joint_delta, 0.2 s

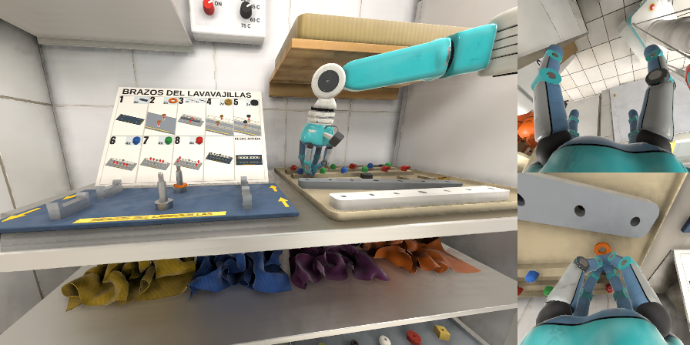R joints 75 92 -71 111 90 -76 20, 457 -430 32, 20 -7 -98, 93 32 17, 0, tips 0 -5 123, 7 0 124, 0 5 124, -7 0 123. L joints 80 100 -51 135 -62 95 -32, 296 340 127, 0 0 -100, 0 -100 0, 126, tips 0 73 123, 73 0 123, 0 -73 123, -73 0 123. Torso joints 358. Base. Head -34 12. Camera 155 -52 123, 81 -55 -20, -56 -83 0

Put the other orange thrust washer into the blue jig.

R493484495477517491494501t500518488i473500480m500474480r526500482 B500500500
